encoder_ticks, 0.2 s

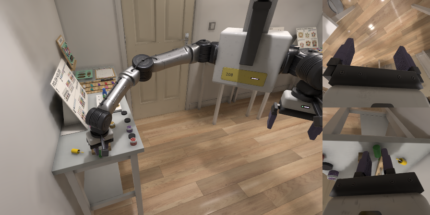R joints 86 38 -113 45 95 -70 125, 667 -473 51, 2 -18 -98, 90 -42 10, 27. L joints 81 35 -61 106 89 -115 69, 495 165 285, 0 0 -100, 0 -100 0, 94. Torso joints 380. Base. Camera 1017 6 601, -75 -39 -53, -46 89 0
3027,2476,762,2560,3131,1253,3466,27,2967,2451,1357,3260,3064,740,2833,94,380,0,0,2048

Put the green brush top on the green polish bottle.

3024,2473,763,2555,3131,1254,3463,27,2967,2451,1357,3259,3064,740,2833,94,380,0,0,2048
